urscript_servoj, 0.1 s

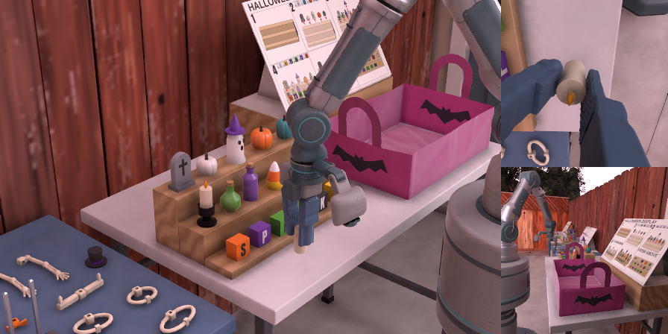R joints -44 27 123 0 30 -27, 353 307 78, 0 0 -100, -94 34 0, 24. Torso joints 99. Base. Camera -345 1408 861, 54 -72 -43, -80 -60 -1
servoj([-0.7604, 0.4648, 2.1444, 0.0009, 0.5257, -0.4642])
rq_move(187)
set_torso([0.099])
set_base([0.000, 0.000, 0.0000])

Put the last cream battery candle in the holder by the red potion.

servoj([-0.7623, 0.4307, 2.1345, -0.0005, 0.5739, -0.4611])
rq_move(220)
set_base([0.000, 0.000, 0.0001])
